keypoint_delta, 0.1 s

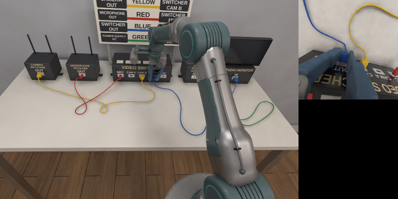R 43 590 807, -6 100 1, -100 -6 -4, 19. Base. Camera 637, 4 68 73, 100 -5 0

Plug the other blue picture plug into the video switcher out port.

R500500502481498501519500502 B500500500
